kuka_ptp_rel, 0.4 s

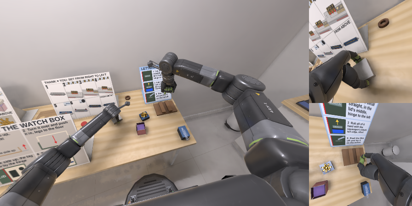R joints 82 33 -79 85 -109 96 -91, 519 -164 216, -33 27 -91, 70 -58 -42, 0, tips 33 78 95, 29 110 121, 5 41 64, -10 38 59, -22 37 55. L joints 44 24 -58 79 12 -79 76, 561 178 19, 0 0 -100, -88 -48 0, 65, tips 15 -4 124, 24 -84 126, 6 -84 125, -10 -40 66, -22 -39 60. Torso joints 383. Base. Camera 72 -16 655, 67 -13 -73, -20 -98 0

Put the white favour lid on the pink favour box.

L: PTP_REL {A1 1.09, A2 0.79, A3 1.12, A4 3.14, A5 1.17, A6 -3.30, A7 -1.07}
L: GRIP(46.1)
L: SET_thumb({thumb_x 1.0, thumb_y -14.8, thumb_z -1.6})
L: SET_index({index_x -1.0, index_y 7.9, index_z -0.5})
L: SET_middle({middle_x 0.0, middle_y 7.2, middle_z -1.4})
L: SET_ring({ring_x 0.4, ring_y 0.1, ring_z -4.9})
L: SET_little({little_x 1.4, little_y 0.0, little_z -4.9})
